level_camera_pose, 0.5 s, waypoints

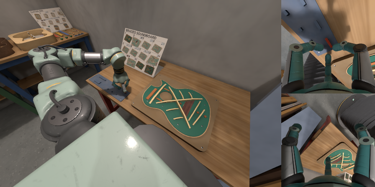R 430 310 -71, 0 100 0, -91 0 42, 142, tips 0 -82 147, 71 41 147, -71 41 147. L -123 483 447, 0 100 0, 60 0 80, 27, tips 0 21 132, 19 -11 132, -19 -11 132. Base. Head 45 50. Camera 529, 0 77 64, 100 0 0
R608577232500600500409500542142t500500500i500500500m500500500 L469621362500600500560500580027t500500500i500500500m500500500 B500500500 E500500

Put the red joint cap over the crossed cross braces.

L469629361500600500560500580027
